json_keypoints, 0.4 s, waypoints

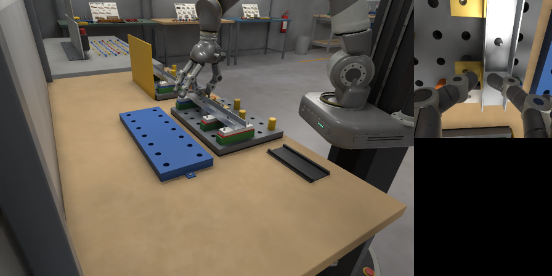R 501 -175 969, 8 4 -100, 92 38 9, 11, tips 0 -19 175, 30 102 174, 0 15 178, -30 100 174. Base. Camera 614 757 1282, -12 -87 -48, -99 12 3
{"arm": {"points": [492.0, -179.4, 1088.3, 486.9, -180.7, 967.4, 515.7, -168.8, 970.1], "thumb": [0.0, -19.1, 175.2], "index": [30.3, 101.9, 173.6], "middle": [0.0, 15.4, 177.7], "ring": [-30.3, 99.7, 173.9]}, "base": [0.0, 0.0, 0.000]}

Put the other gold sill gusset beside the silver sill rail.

{"arm": {"points": [492.1, -179.4, 1092.7, 482.8, -182.4, 971.4, 519.9, -167.1, 974.9], "thumb": [0.0, -22.9, 175.5], "index": [30.3, 118.1, 162.9], "middle": [0.0, 20.9, 178.0], "ring": [-30.3, 123.6, 158.1]}, "base": [0.1, 0.0, 0.000]}
